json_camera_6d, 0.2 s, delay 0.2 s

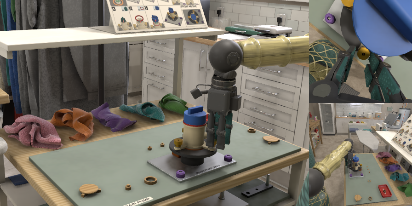R 176 99 1135, -3 95 30, 49 -25 84, 32. Camera 533, 3 -95 -30
{"arm": {"position": [0.176, 0.099, 1.135], "rotation": [-0.873, -0.175, 0.456, 0.487, -0.245, 0.838], "gripper": 0.032}}

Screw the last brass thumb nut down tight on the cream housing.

{"arm": {"position": [0.178, 0.095, 1.147], "rotation": [-0.976, 0.028, -0.216, -0.215, -0.297, 0.930], "gripper": 0.032}}
